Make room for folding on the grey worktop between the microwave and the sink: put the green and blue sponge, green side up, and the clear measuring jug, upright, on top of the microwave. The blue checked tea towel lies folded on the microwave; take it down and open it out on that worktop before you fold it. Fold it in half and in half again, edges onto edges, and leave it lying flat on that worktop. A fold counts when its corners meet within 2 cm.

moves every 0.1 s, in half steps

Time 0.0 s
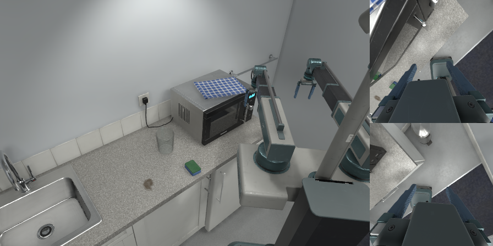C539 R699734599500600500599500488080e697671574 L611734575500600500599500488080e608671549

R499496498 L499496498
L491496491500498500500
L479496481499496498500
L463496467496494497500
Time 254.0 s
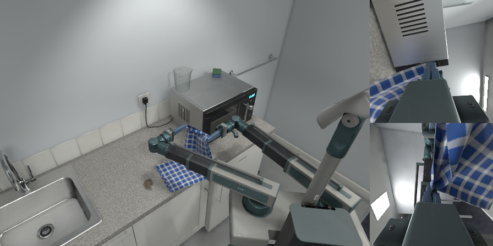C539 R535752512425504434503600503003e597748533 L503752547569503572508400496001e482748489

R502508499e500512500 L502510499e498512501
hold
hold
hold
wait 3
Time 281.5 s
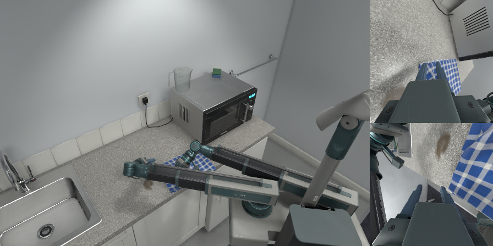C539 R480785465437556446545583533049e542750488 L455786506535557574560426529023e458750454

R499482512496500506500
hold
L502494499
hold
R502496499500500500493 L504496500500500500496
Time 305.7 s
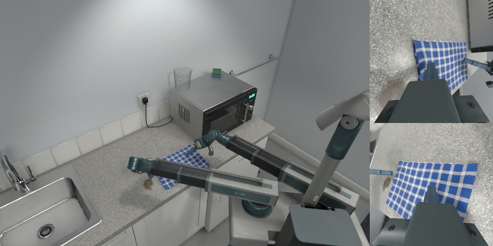C539 R507796526433574504559550563000e569750508 L461796502538572558565435540000e463750460

R561494460483492502500 L516492431507498505500
R561498471477490498500 L524498436504498507500
R560498476473490496500 L528502441499498507500
R556498478475490495500 L527502443499498507500
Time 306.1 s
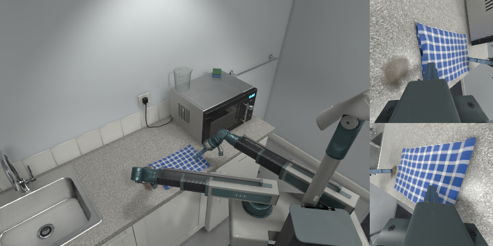C539 R518796519433573491556559558000e581750509 L465795489534572561566436539000e470750446

R545496484479492495500 L522500455501498506500
R532494488485494497500 L516500469500498504500
R519496493 L508500485
R507496496497498499500 L504498494
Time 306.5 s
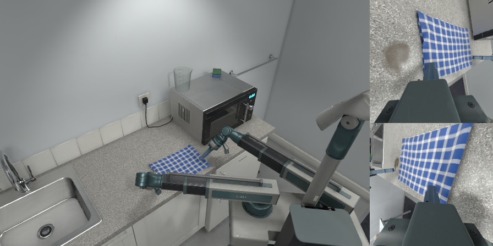C539 R527796516436573477555565553000e586750513 L469796481530573561568439540000e476750439

hold
hold
R505502502497498495500
R511508503492496488500
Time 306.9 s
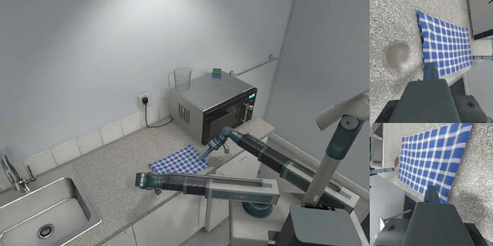C539 R528796516437574475555565552000e585750514 L469796480530573561568439540000e476750439

R516512505489494483500
R516514505488492481500
R513512504492494484500
R510512502497496486500
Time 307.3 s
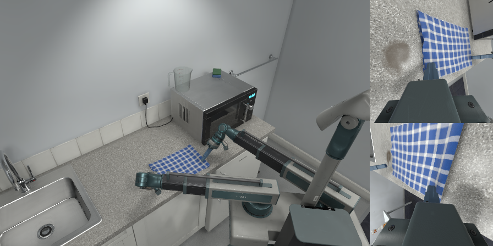C539 R530799518448579467561561550000e581750521 L469796480530573561568439540000e476750439

R508512498502498486500
R504512498503500489500
R504506498503500492500
R504502498
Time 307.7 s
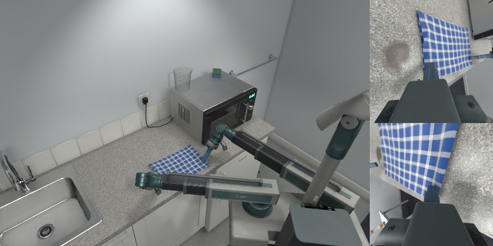C539 R531802518455583467565555552000e578750521 L469796480530573561568439540000e476750439

R504500500501500497500
R506498504
R507498505
R509496504
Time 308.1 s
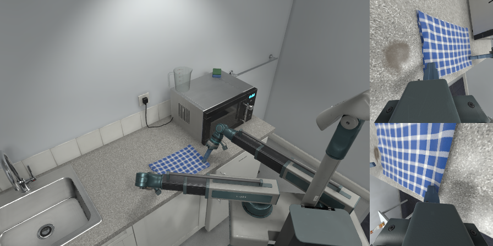C539 R532803518456584468566554552000e578750521 L469796480530573561568439540000e476750439

hold
hold
hold
R502494499 L502494499
R502484499e498488501 L502484499e498488501
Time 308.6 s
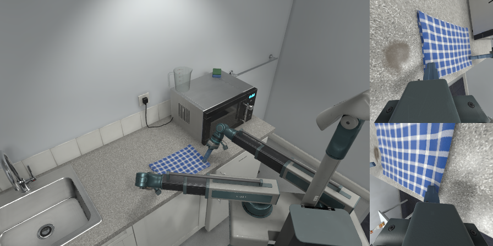C539 R533802519456584468566555552000e578750521 L469796480530573561568439540000e476750439

R502470499e498474501 L502470499e498474501
R502458499e500462500 L502456499e498462501
R502448499e502458504 L502446499e496458497
R502438499e505456506 L502438499e495456496
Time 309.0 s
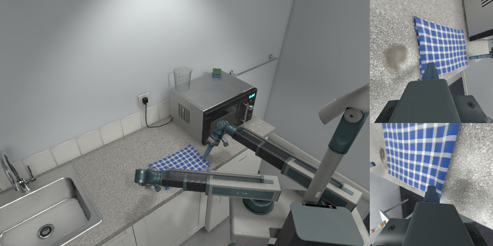C539 R533795519456584467566555552000e578742521 L469788480530573561568438540000e476742439

R502442499e504456503 L502442499e496456497
R502446499e501456502 L502446499e497456499
R502446499e501458502 L502446499e498458501
R502444499e501456502 L502446499e497456499
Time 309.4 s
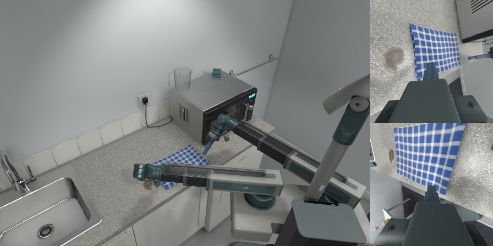C539 R533784519455583467565556551000e579732522 L469777480531572562568438539000e476732439

R502446499e501458502 L502446499e500458500
R502448499e498456501 L502448499e500456500
R502446499e500456500 L502448499e500456500
R502448499e500458500 L503448501e500458500
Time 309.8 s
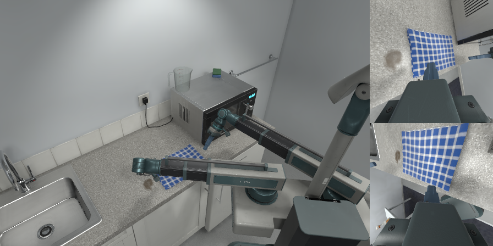C539 R533775519455583467565556551000e579722522 L469769480530572562568438539000e476722439

R502454499e497456499 L503454501e502456504
R502466499e494464496 L504466498e502464504
R502482499e496482497 L504482498e501482502
L502494499
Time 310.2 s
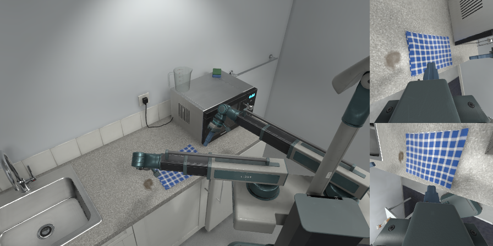C539 R533767519456584468566554552000e578715521 L469761480530573561568439540000e476715439

hold
hold
hold
R517502498504500498510 L495502487496500502510
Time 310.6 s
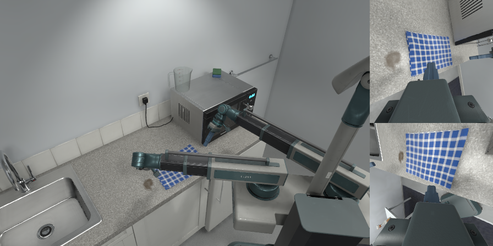C539 R533768519456584468566554552000e578715521 L469761480530574561568439540000e476715439

R533506494509500495527 L488508472494500505527
R552512492513500491500 L481514454490500507500
R570516491516502487540 L474520439485500510540
R585518490520504486540 L465524428481498512540
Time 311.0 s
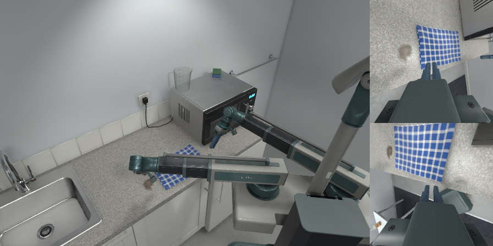C539 R546771517462590478570543556018e585715515 L464766469525581554572447546012e474715435

R593520489523502484540 L463526422480498513540
R588516489523502484540 L465522423480500513540
R578512490520502486540 L470518432483500511540
R560506494514502488526 L476512449487500509532
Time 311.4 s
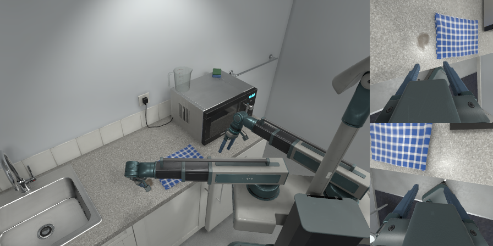C539 R564775515472596493575526561075e598715503 L456771453518589542575460552070e471715428

R540504495510502493500 L485508465489500505500
R521500498 L494502483
R506498499502500499500
hold
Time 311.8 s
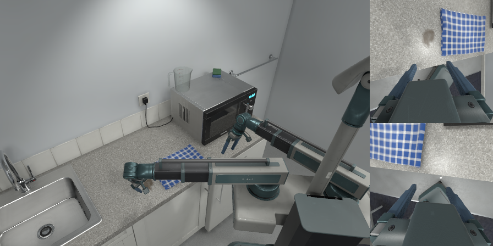C539 R567775515474597496576522561080e601715499 L455772450516591539576463554080e470715426

R502498499
hold
R502498499
hold
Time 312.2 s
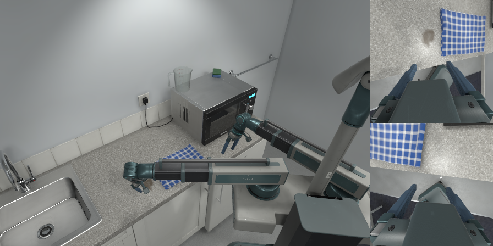C539 R567775515475597496576522561080e601715499 L455772450516591539576463554080e470715426

hold
hold
hold
hold
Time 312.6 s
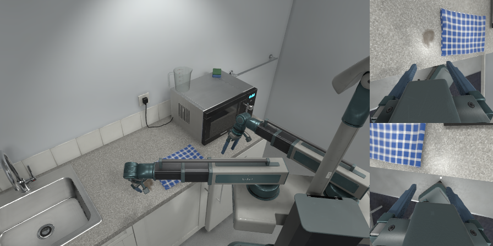C539 R567775515475597496576522561080e601715499 L455772450516591539576463554080e470715426

done
